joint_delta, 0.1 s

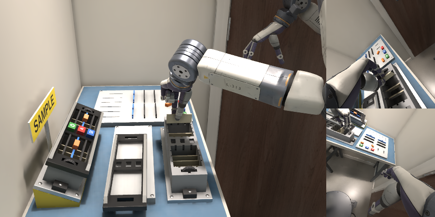R joints 15 12 -49 126 22 -94 21, 333 44 138, -20 2 -98, 71 69 -13, 96, tips 15 -12 123, 21 106 124, 4 106 125, -13 107 122, -28 104 102. L joints -39 22 46 116 72 -71 -62, 268 468 74, 9 7 -99, -86 51 -4, 0, tips 15 -41 124, 24 -54 125, 6 -54 125, -10 -43 56, -22 -42 51. Torso joints 830. Base. Camera -352 943 470, 74 -51 -44, -56 -83 1

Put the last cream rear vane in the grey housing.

L493490498509496515464500t501488495i499504498m500507497r500500500l500500500 B500500500
